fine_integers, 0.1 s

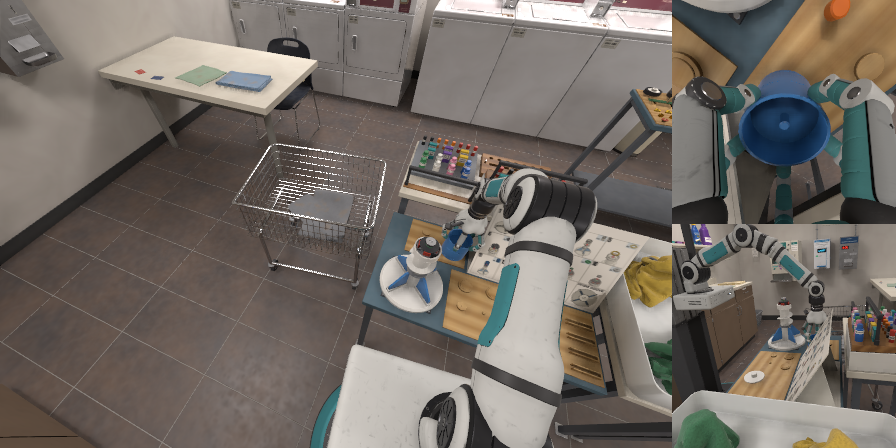R 702 -82 814, 0 0 -100, 95 -32 0, 84, tips 0 -50 146, 48 -16 146, 30 41 146, -29 40 146, -47 -15 146. Base. Camera 16 207 1645, 59 17 -79, 28 -96 0
70236,-8218,81423,-25513,-18318,72,8410,0,-4962,14613,4817,-1574,14609,2985,4136,14606,-2935,3989,14589,-4660,-1515,14620,0,0,0

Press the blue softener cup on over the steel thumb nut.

70253,-8207,82606,-25512,-18318,72,6906,0,-3462,14313,2611,-774,14007,1684,2235,14105,-1630,2288,14089,-2557,-816,14119,-2,-1,4
